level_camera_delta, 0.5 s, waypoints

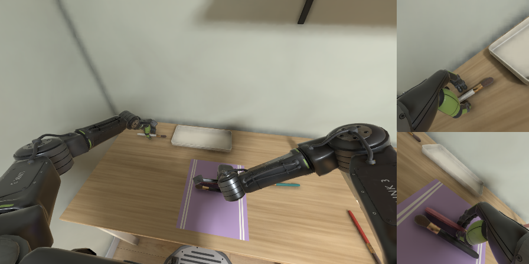R 96 612 289, 0 100 0, 15 0 99, 9, tips 14 32 125, 24 56 126, 6 57 125, -10 43 56, -22 41 51. L -266 616 576, 1 100 -1, -13 -1 -99, 31, tips 15 -23 124, 24 -69 125, 7 -70 125, -10 -40 66, -21 -39 59. Base. Camera 1431, 0 72 69, 100 0 0

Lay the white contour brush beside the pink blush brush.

R500500501500500500491t500501500i500499500m500499500r500499500l500500500 L499503499500500500490t501494500i500505500m500504501r500500500l500500499 B500500500
